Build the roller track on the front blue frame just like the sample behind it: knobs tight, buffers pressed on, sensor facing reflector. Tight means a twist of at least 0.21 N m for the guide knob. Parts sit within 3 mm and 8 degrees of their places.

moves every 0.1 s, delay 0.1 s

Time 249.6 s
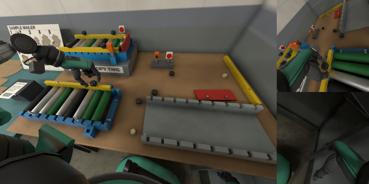C551 R580662236500600500540500592096t515488623i521606624m504606625r487607622l472604602e540575146 L442577331500600500414500450024t515480625i515427625m507456574r490460565l479461560e374532251 E524542

Lt500494500i500504500
Lt500495500i500504500
Lt500495500i500505500
Lt500495500i500499500
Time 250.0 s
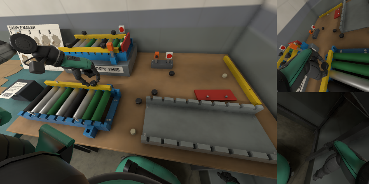C551 R580662236500600500540500592096t515488623i521606624m504606625r487607622l472604602e540575146 L442577331500600500414500450014t515473625i515431626m507456574r490460565l479461560e374532251 E524542

Lt500496499i500504499
Lt501492497i501509498m500500498r500500498l500500498
Lt501487496i502514497m500500497r500500497
Lm500500497l501500497
Li502513497m500500497r500500497
Lm500500497r500500497l501500497
Lm500500497
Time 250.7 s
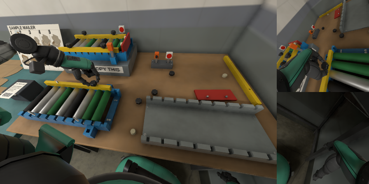C551 R580662236500600500540500592096t515488623i521606624m504606625r487607622l472604602e540575146 L442577331500600500414500450012t515471624i515432625m507456570r491460562l480461556e374532251 E524542

Lm500500497r500500497l500500498
Lm500500497l500500498
hold
Lm500500497r499499498l500499498
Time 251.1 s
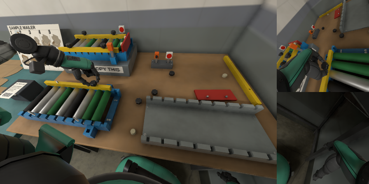C551 R580662236500600500540500592096t515488623i521606624m504606625r487607622l472604602e540575146 L442577331500600500414500450012t515471624i516432625m507456566r491460559l479461553e374532251 E524542

hold
hold
Lm500499499r500499499l500499499
hold
hold
Lr500498499l500499499
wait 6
L499499500500502500500
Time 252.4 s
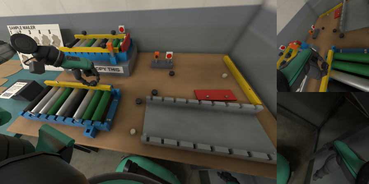C551 R580662236500600500540500592096t515488623i521606624m504606625r487607622l472604602e540575146 L442577331500600500414500450013t515471624i516432625m507455563r490457556l478458551e374532251 E524542

L499499500500508500500
L500500500500513500500
L500500500500515500500
L500500499500516500500
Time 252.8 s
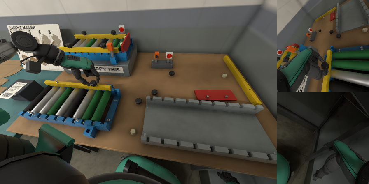C551 R580662236500600500540500592096t515488623i521606624m504606625r487607622l472604602e540575146 L441577331500600500408500462013t517471624i515432625m507455563r490457556l478458551e374533253 E524542

L500500499500516500500
L500500499500516500500t496488497
L500500500499516500500
L501500500499516501500
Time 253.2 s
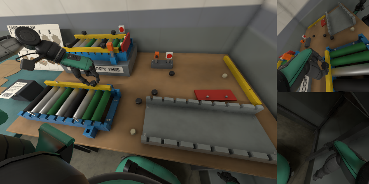C551 R580662236500600500540500592096t515488623i521606624m504606625r487607622l472604602e540575146 L441577331500600501401500484012t519470624i514431625m507455563r490457556l478458551e374533258 E524542

L501500499500514501500
L500499500500510500500t494489496i503514496
L500499501500507500500
L500499501500506500500
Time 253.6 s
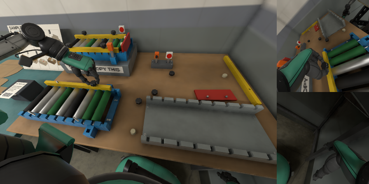C551 R580662236500600500540500592096t515488623i521606624m504606625r487607622l472604602e540575146 L441577331500600500400500502013t519471624i515431625m507455563r490457556l478458551e375533264 E524542

L500499501500505500500t493488496
L500499500500505500500
L500499500500505500500
L500499500500505500500
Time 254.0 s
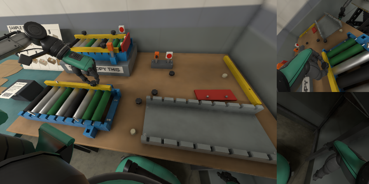C551 R580662236500600500540500592096t515488623i521606624m504606625r487607622l472604602e540575146 L442577331500600500400500509013t516471624i515432625m507455563r490457556l478458551e376533266 E524542

L500499500500506500500
L500499500500508500500
L500500500500511500500
L500500500500514500500
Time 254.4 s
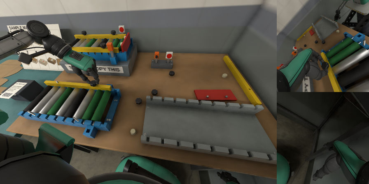C551 R580662236500600500540500592096t515488623i521606624m504606625r487607622l472604602e540575146 L442576332500600500402500519012t516471624i515432625m507455563r490457556l478458551e376532268 E524542

L500499500500514500500
L500500500500510500500
L500500499499507500500
L500499499500506501500
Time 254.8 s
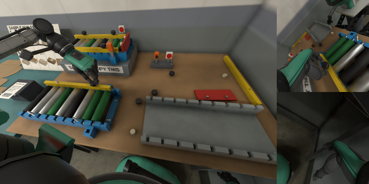C551 R580662236500600500540500592096t515488623i521606624m504606625r487607622l472604602e540575146 L442577332500600501406500535012t514470624i515432625m507455563r490457556l478458551e377532273 E524542

L500500499500506501500t498490498
L500500499500506500500
L500500499500506500500
L500500499499505500500
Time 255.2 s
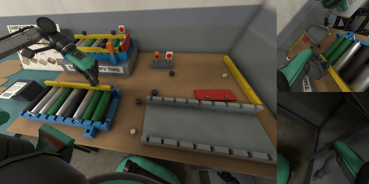C551 R580662236500600500540500592096t515488623i521606624m504606625r487607622l472604602e540575146 L442576332500600501410500543012t513470624i515432625m507455563r490457556l478458551e378532275 E524542

L499500499499505500500
L499500499500505500500t502490497i502513497
hold
hold
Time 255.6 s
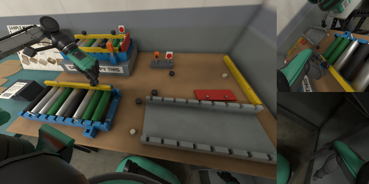C551 R580662236500600500540500592096t515488623i521606624m504606625r487607622l472604602e540575146 L442577333500600501413500549010t512469624i515433625m507455563r490457556l478458551e379532277 E524542

L499499498499501501500
L499499499500512501500
L500500499500525500500
L501500499500533500500
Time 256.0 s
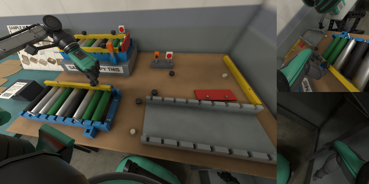C551 R580662236500600500540500592096t515488623i521606624m504606625r487607622l472604602e540575146 L443576333500600501420499560010t513468623i515433625m507455563r490457556l478458551e380532280 E524542

L500500499499535501500
L499500499499535501500t502493498
L498500499500535501500
L498500499500526501500t502496499
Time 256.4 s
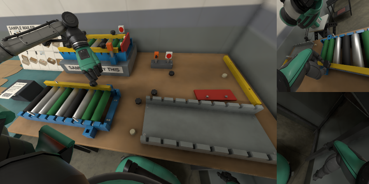C551 R580662236500600500540500592096t515488623i521606624m504606625r487607622l472604602e540575146 L444576333501600501460500591005t513464622i515434625m507455563r490457556l478458551e386532291 E524542

L498500500500515501500i502511497
L498500500500509501500t501498500
L498500500500508501500
L498500500500508501500
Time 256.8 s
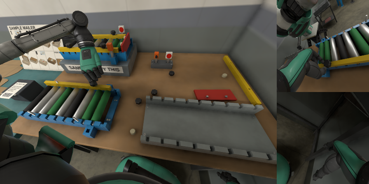C551 R580662236500600500540500592096t515488623i521606624m504606625r487607622l472604602e540575146 L445576333501600500481500598003t514463622i515436625m507455563r490457556l478458551e390532296 E524542

L499500500500508501500
L499500500500508501500t502497499i502508498
L498500500500508500500
L499500500500508500500
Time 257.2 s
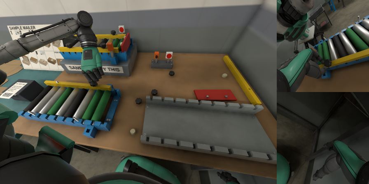C551 R580662236500600500540500592096t515488623i521606624m504606625r487607622l472604602e540575146 L446577333500600500493500600000t515461622i515437624m507455563r490457556l478458551e392532298 E524542

L499500500500507501500
L499500500500507501500t500495499i501510497
L499499500500508500500
L499499500500508500500t501496499
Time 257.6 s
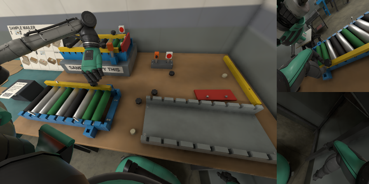C551 R580662236500600500540500592096t515488623i521606624m504606625r487607622l472604602e540575146 L447577332500600500505500600000t515459622i516439624m507455563r490457556l478458551e393532300 E524542

L499500500501508500500t501497499i501510497
L499500500501511500500t501497499
L499500499500514501500
L500499500500515501500
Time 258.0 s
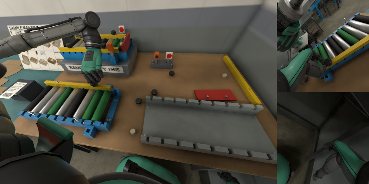C551 R580662236500600500540500592096t515488623i521606624m504606625r487607622l472604602e540575146 L447577332501600500520500598000t515457621i516441624m507455563r490457556l478458551e394528301 E524542

L499499500500515500500
L499499499500515500500i501508498
L499499499501515501500
L499500500501513501500t500498500
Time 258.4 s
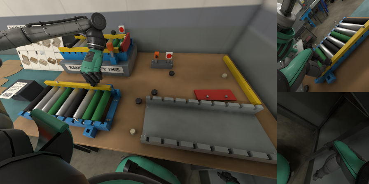C551 R580662236500600500540500592096t515488623i521606624m504606625r487607622l472604602e540575146 L447577331501600500541500591000t516456621i516442624m507455563r490457556l478458551e397522302 E524542

L499500501500507500500i501508498
hold
Lt500497499i501508497
L499500501t501496499i502509497
hold
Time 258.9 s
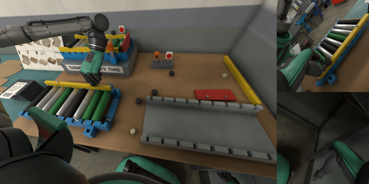C551 R580662236500600500540500592096t515488623i521606624m504606625r487607622l472604602e540575146 L448577331501600500549500587000t516455621i516444624m507455563r490457556l478458551e398520303 E524542

L499500501
Li501509497
hold
L500500500500500500500t500498499i501507497r499500501l500500501
L500500500t499507501i500499499m499500503r500501502l501501503
Lt499518503i499488501m500503506r500502506l501502507
Lt500522503i499484502m499501510r500503507l500502505
Lt500516502i499485502r500501507l500501503
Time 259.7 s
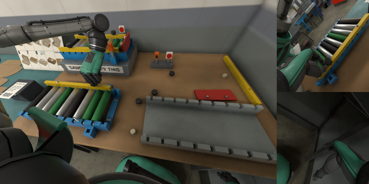C551 R580662236500600500540500592096t515488623i521606624m504606625r487607622l472604602e540575146 L448577330501600500549500587000t515462623i516442624m506456566r490458559l479459554e398520303 E524542

Li500493500l500500502
Li500499500m500500502r500500502
Lr500500501l500500502
hold
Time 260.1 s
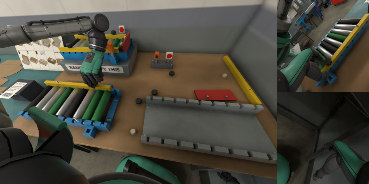C551 R580662236500600500540500592096t515488623i521606624m504606625r487607622l472604602e540575146 L448577330501600500549500587021t515478625i516428626m506457574r490460565l478460558e398520303 E524542

hold
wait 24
L500500500500508500500e505489501
L500500500500516500500e506484501
L500499500500519500500e505488501
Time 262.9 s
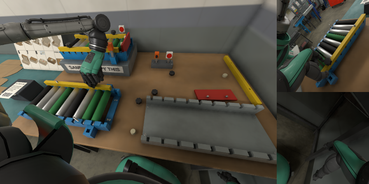C551 R580662236500600500540500592096t515488623i521606624m504606625r487607622l472604602e540574146 L448576330501600500556500583021t515478625i516428626m506457574r490460566l478460559e398518303 E524542

L500499500500519500500e504491501
L500499500500519500500e504492501
L500500500500518500500e503494500
L500500501500511500500
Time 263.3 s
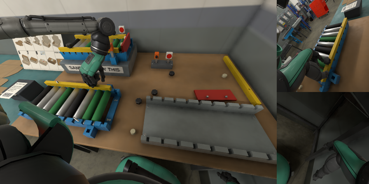C551 R580662236500600500540500592096t515488623i521606624m504606625r487607622l472604602e540575146 L448577330501600499578500563021t515478625i515427626m506457574r490460566l478460559e400514303 E524542

hold
hold
hold
L499500501t500496500i501505500
Lt500494500i501507500
